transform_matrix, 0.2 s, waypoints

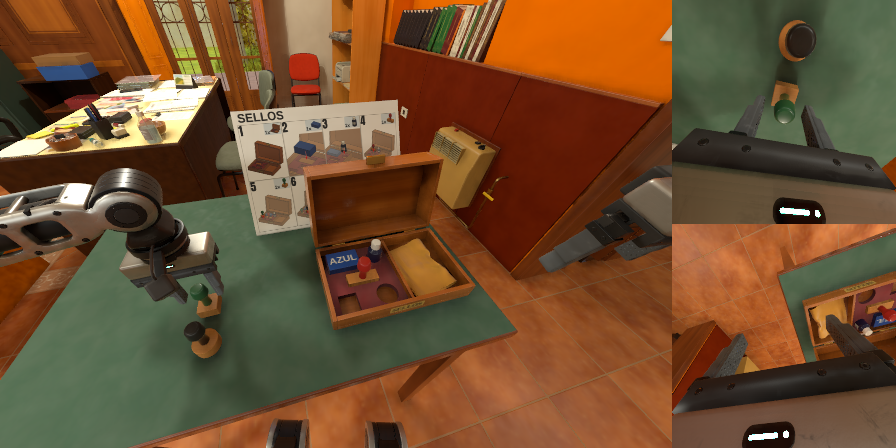R 314 -330 201, 20 4 -98, -18 98 0, 110. L 334 255 58, -1 0 -100, -30 95 0, 52. Base. Camera 123 2 430, 73 1 -68, 2 -100 0
right matrix: -0.963 -0.180 0.203 0.314 -0.175 0.984 0.042 -0.330 -0.207 0.005 -0.978 0.201; gripper: 0.110
left matrix: -0.952 -0.305 -0.008 0.334 -0.305 0.952 -0.001 0.255 0.007 0.001 -1.000 0.058; gripper: 0.052
base: 0.000 0.000 0.000

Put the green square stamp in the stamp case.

right matrix: -0.962 -0.180 0.203 0.315 -0.175 0.984 0.042 -0.330 -0.208 0.005 -0.978 0.201
left matrix: -0.953 -0.304 -0.006 0.333 -0.304 0.953 -0.001 0.256 0.006 0.001 -1.000 0.056
